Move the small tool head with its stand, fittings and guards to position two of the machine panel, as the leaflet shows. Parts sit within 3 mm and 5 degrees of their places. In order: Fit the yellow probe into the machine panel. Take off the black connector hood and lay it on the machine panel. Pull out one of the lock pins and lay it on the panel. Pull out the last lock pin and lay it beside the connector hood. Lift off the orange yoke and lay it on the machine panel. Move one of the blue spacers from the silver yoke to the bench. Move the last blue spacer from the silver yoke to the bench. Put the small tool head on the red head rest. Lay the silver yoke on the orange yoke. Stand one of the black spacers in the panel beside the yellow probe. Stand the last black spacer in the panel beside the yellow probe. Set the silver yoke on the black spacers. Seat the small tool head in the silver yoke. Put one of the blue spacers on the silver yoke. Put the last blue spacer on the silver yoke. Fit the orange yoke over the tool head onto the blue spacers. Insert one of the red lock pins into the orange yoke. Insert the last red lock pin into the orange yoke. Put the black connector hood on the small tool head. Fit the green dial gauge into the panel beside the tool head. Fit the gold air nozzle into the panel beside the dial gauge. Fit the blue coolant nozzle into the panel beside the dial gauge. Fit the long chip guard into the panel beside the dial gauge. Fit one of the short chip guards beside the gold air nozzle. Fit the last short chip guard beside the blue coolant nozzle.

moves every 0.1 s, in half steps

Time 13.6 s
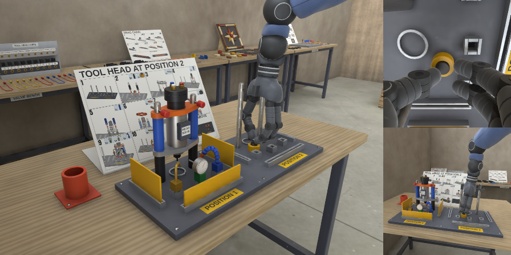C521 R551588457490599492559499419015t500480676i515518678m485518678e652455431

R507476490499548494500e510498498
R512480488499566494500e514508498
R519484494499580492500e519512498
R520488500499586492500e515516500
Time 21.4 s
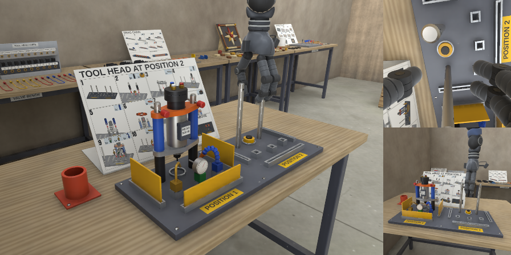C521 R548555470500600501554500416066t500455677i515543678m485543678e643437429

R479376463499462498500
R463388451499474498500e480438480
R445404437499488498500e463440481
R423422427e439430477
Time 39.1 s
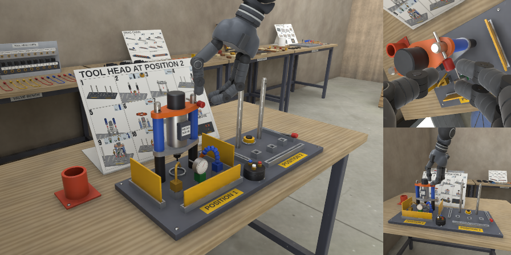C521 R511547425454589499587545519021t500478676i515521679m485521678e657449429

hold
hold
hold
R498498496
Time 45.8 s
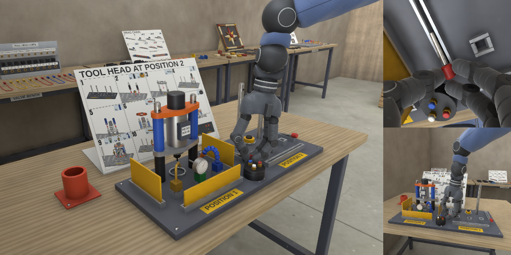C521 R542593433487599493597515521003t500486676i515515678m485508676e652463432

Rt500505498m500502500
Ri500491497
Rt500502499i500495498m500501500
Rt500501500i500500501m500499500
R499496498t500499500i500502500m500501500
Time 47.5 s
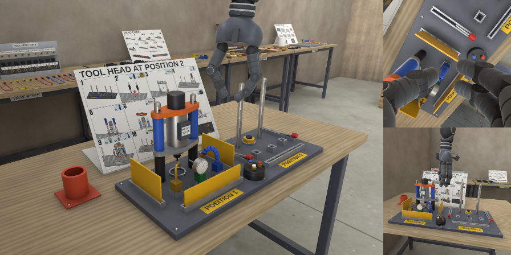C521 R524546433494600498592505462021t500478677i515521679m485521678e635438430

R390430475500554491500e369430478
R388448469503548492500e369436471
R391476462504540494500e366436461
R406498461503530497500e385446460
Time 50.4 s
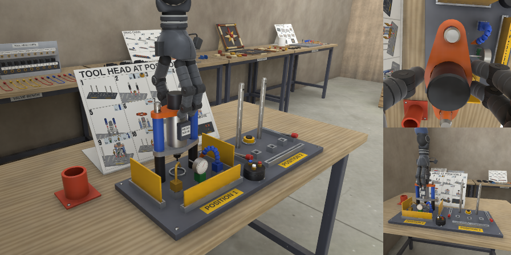C521 R492555423501600501566500425056t500461677i515539678m485539678e594431424

Rt500519495i500485497m500485497
hold
R498492496t500520495i500483497m500483497
R498472496e499484494
R498446496
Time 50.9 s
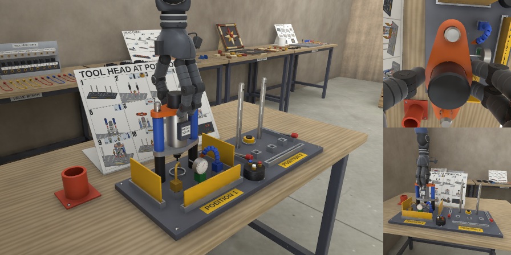C521 R491553423501600501566500425054t500462676i515538678m485538678e594429423

R500422496
R500412496
R505428496
R512452497
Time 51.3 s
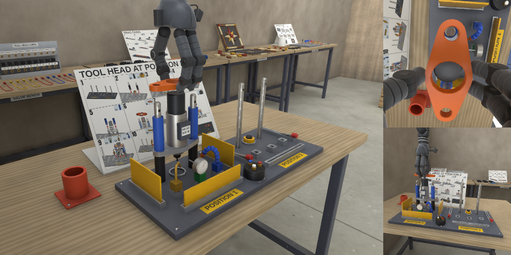C521 R492538423500600501566501425054t500462676i515538678m485538678e597420420

R535478500
R562492501e557494509
R595510506e586502516
R616522509e603512519
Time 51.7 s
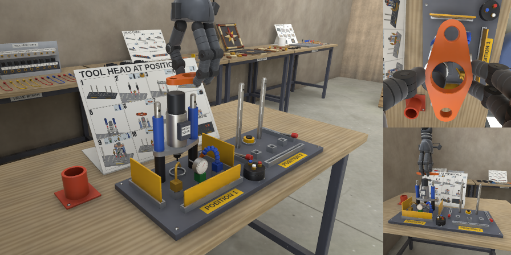C521 R504536424500600501566501425054t500462676i515538678m485538678e609418422

R622542518e607528522
R614554525e599538521
R607566533e591544518
R604570536e590548514
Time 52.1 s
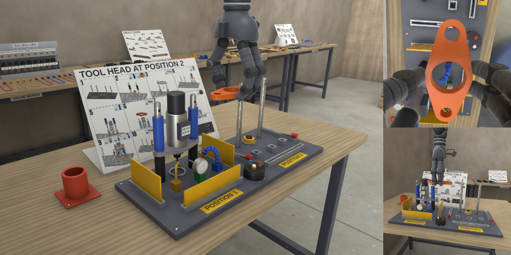C521 R529548429500600501566501425054t500462676i515538678m485538678e631425426

R604574536e588550511
R603578535e585550508
R595582532
R589590528
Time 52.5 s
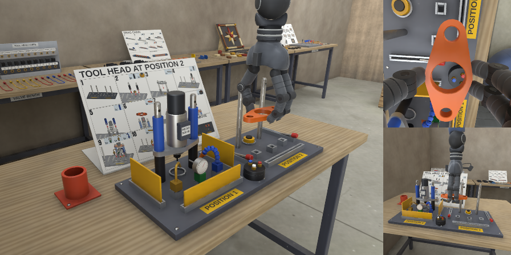C521 R550565437501600500566500425054t500462676i515538678m485538678e649435427

R574600524
R558604516
R535594510e523578512
R514572502e516570510
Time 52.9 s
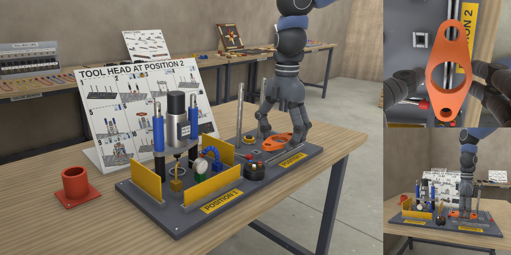C521 R563586441501600500566500425054t500462676i515538678m485538678e657449429

R505550498
R501532497
R499514498
hold
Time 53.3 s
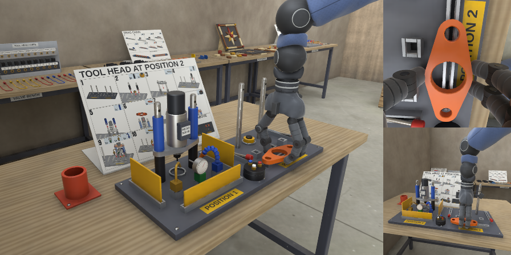C521 R564594441501600500566500425054t500462676i515538678m485538678e658456430

hold
Rt500515497i500488498m500488498
Rt500505499i500496499m500496499
R499496498t500499500i500501500m500501500
R499492498t500498500i500502500m500502500
R498472496t500497500i500503500m500503500
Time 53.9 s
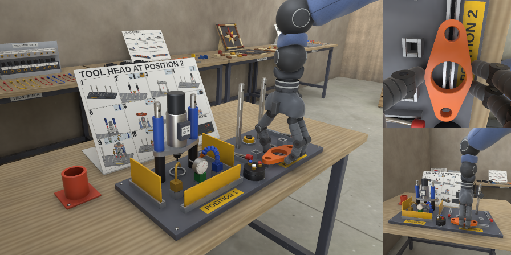C521 R564594442501600501566500425058t500460676i515540678m485540678e658456430

R498446496t500496500i500504500m500504500
R489416496t500493500i500506500m500506500
R477396493e496446491
R451382489
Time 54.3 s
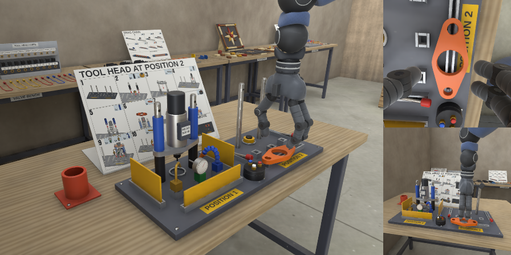C521 R562579441500600501566501425069t500454676i515545678m485545678e659448429

R431380483t500499500i500501500
R414388475
R405396468e420442497
R401410459e411448496
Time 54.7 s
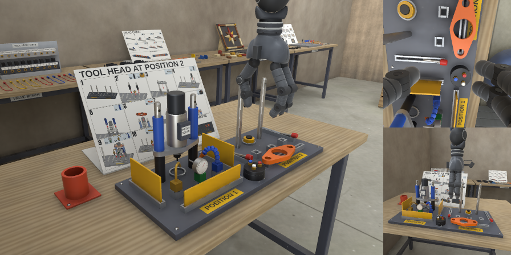C521 R545556437501600501566500425071t500453676i515546678m485546678e647435428

R394414454e406444492
R391422448e397426481
R388426445e392428474
R386440442e392454479
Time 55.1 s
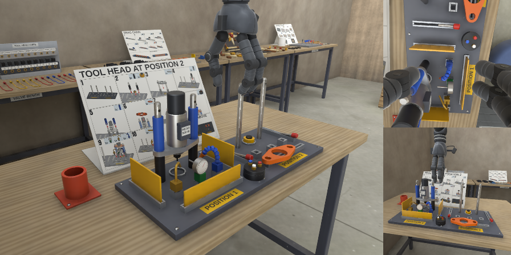C521 R523540428501600501566500425071t500453676i515546678m485546678e626420424

R380452442e389478482
R376472448e383492483
R377494455e383506483
R388524465e389524486
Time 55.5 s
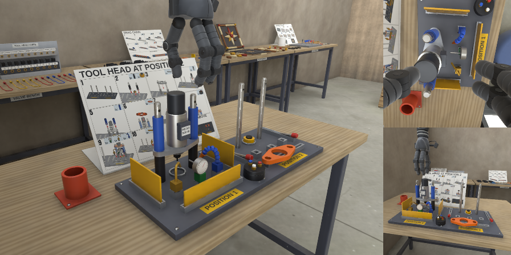C521 R497534417501600501566500425071t500453676i515546678m485546678e601417420

R402550476e402540492
R433574486
R461582496
R484582498
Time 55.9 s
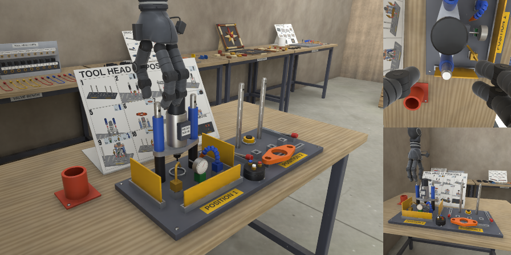C521 R481548414502600501566499425071t500453676i515546678m485546678e584426419

R497568497
R501556497
R501546497
R501530497
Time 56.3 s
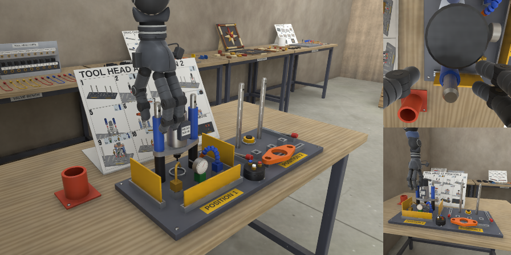C521 R481561414501600501566500425071t500453676i515546678m485546678e582434421

hold
hold
hold
hold
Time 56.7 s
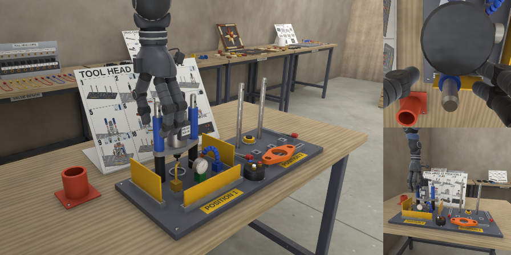C521 R481562414501600501566500425071t500453676i515546678m485546678e582435421

Rt500504500i500496500m500496500
R499500498t500512500i500488500m500488500
Rt500512500i500488500m500488500
Rt500512500i500488500m500488500
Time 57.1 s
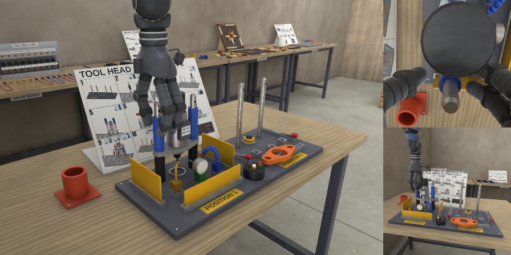C521 R481563414501600501566500425050t500463677i515536678m485536678e582436421

Rt500512500i500488500m500488500
Rt500512500i500488500m500488500
Rt500512500i500488500m500488500
hold
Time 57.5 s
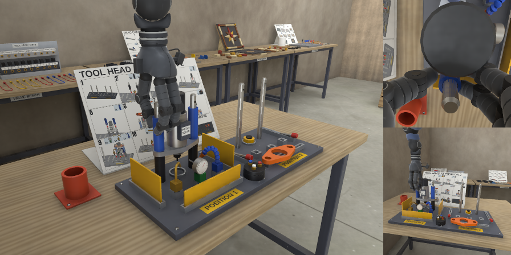C521 R481563414501600501566500425022t500478677i515522678m485522678e582436421

Rt500503499i500497499m500497499
Rt500503500i500497500m500497500
Rt500502500
Rt500505499i500496499m500496499
Rt500508497i500494498m500494498
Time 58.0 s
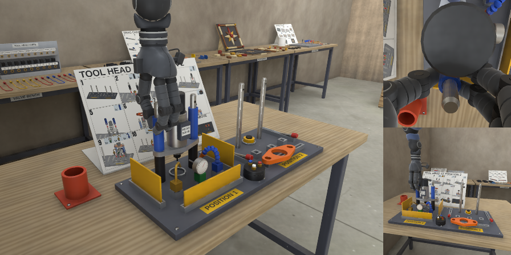C521 R481563414501600501566500425017t500480677i515519678m485519678e582435421

Ri500493497m500494497
R500494496t500509497i500493498m500493498
R500474496t500508497e500484496
R501446497e505468491
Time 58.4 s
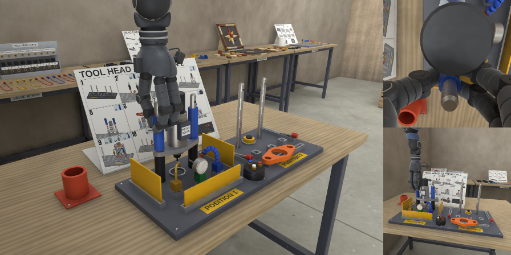C521 R481561414501600501566500425015t500481676i515518678m485518678e582434421

R499418498e510456489
R500404496e511452486
R498394496e511444482
R498394496e510442478
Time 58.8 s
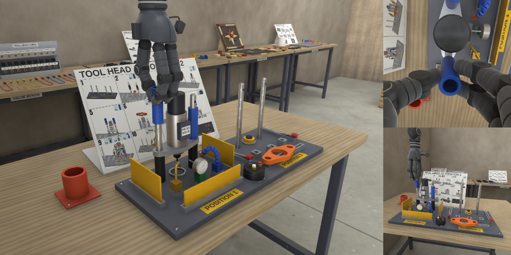C521 R481542414500600501566501425014t500481676i515518678m485518678e585423418

R499402498e504426465
R499414498e501426462
R494438501e495454474
R487472506e489488490
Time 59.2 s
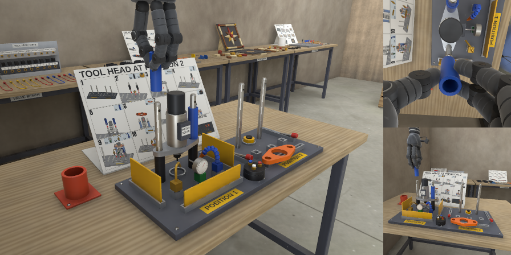C521 R481525414500600501566501425014t500481676i515518678m485518678e587409411

R470506522
R455534538
R448560550
R449576558500500500500
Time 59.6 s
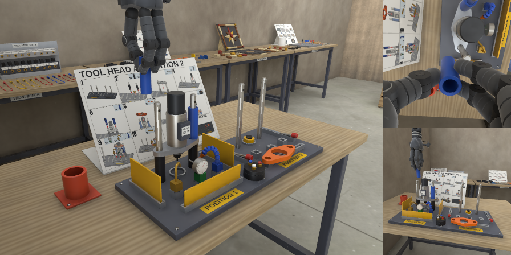C521 R473531422501600500566500425014t500481676i515518678m485518678e578414411

R459596556e446586518
R472614550e457594522
R483628536
R490630522
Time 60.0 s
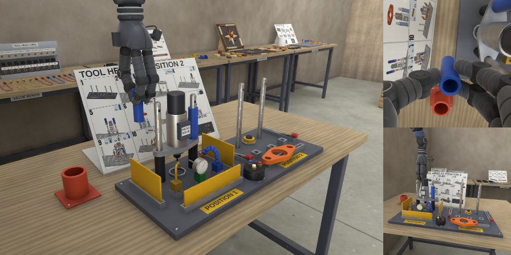C521 R466554433502600499566498425014t500481676i515518678m485518678e568431414

R493630510
R494626501
R497602497e479570507
R498578496e482556504
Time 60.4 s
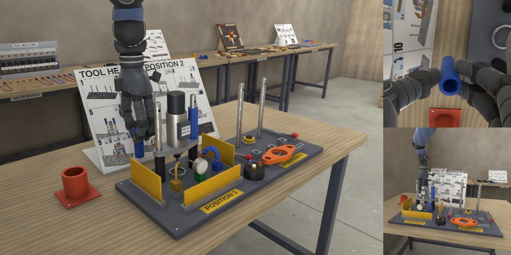C521 R465578434502600500566499425014t500481676i515518678m485518678e563448417

R499552498e490538502
R500538496
R500518496
hold
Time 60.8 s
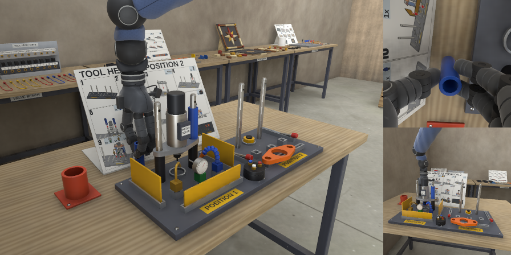C521 R465589434501600500566500425014t500481676i515518678m485518678e562453417

R501500497
hold
Rt500506498i500494498m500494498
Rt500503499i500498499m500498499
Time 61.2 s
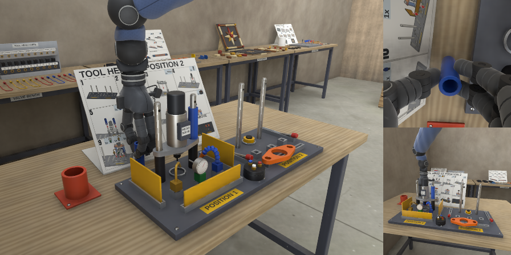C521 R465589434501600500566500425014t500481676i515518678m485518678e562453417

Rt500499500i500501500m500501500
R500498496t500498500i500502500m500502500
R500494496t500497500i500503500m500503500
R501476497t500496500i500504500m500504500
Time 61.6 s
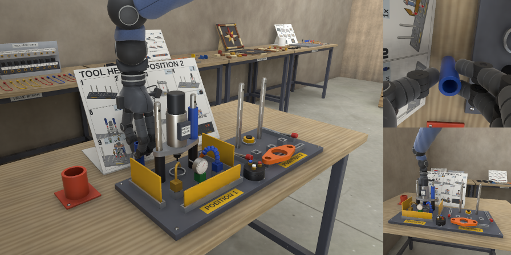C521 R465589434501600500566500425019t500479676i515520678m485520678e562453417

R499454498t500493500i500508500m500508500
R499430498t500494500
R499414498
R500394500t500498500
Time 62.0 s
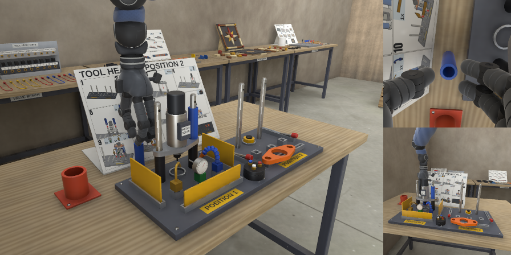C521 R465576434500600501566500425033t500472676i515527678m485527678e565445417

R501376502
R514366502e522422486
R534364502e539418489
R561378499e563424498
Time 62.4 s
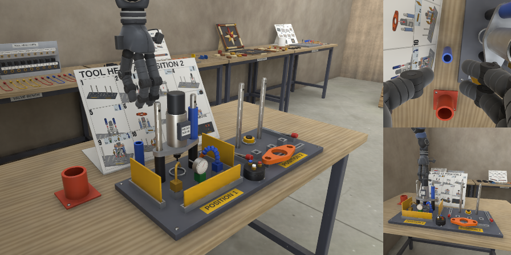C521 R467553435500600501566501425034t500471676i515528678m485528678e572428415

R586390496e587432507
R608416491e607444513
R620440488e612458515
R608476487
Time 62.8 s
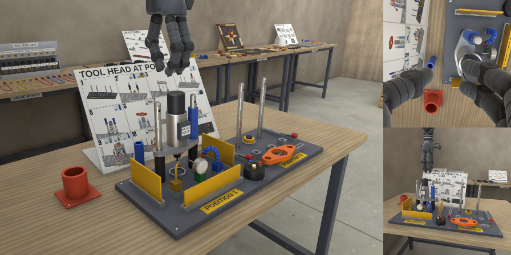C521 R489531434500600501566501425034t500471676i515528678m485528678e595415417

R582510487
R550552489
R523582492
R506590495
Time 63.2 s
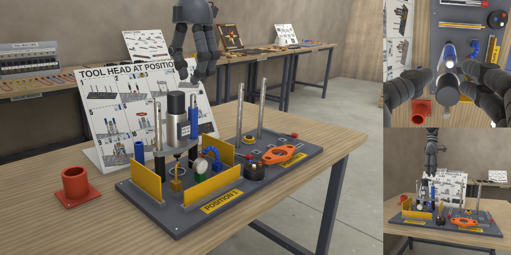C521 R501540432501600501566500425034t500471676i515528678m485528678e604419421

R501576497e485544516
R498562496
R500558496
R500554496
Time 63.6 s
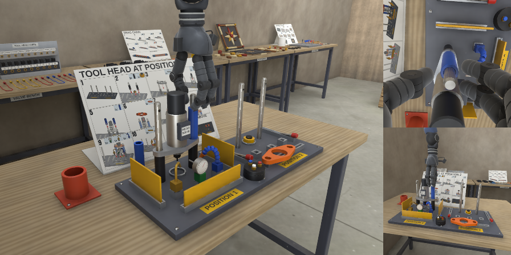C521 R502555432501600500566499425034t500471676i515528678m485528678e602427424

R501550497
R499532498
hold
hold
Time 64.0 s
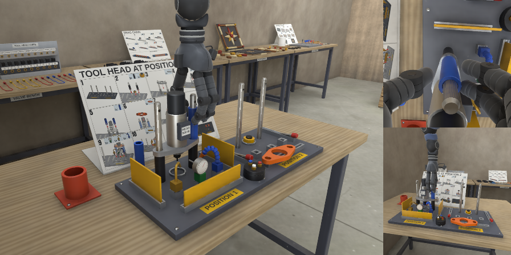C521 R502563432501600500566499425034t500471676i515528678m485528678e601432426

hold
R500496496t500502500i500497500m500498500
Rt500511500i500489500m500489500
Rt500512500i500488500m500488500
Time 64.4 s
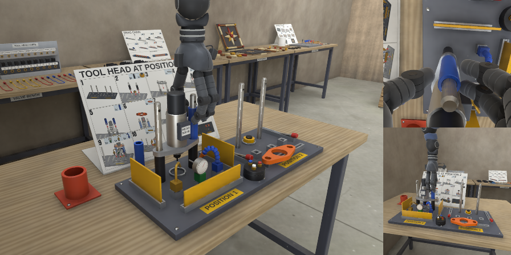C521 R502563432501600500566500425028t500474677i515525678m485525678e601432426

Rt500502500i500498500m500498500
Rt500504499i500496499m500497499
Rt500507497i500494498m500495498
Rt500510497i500492498m500492498
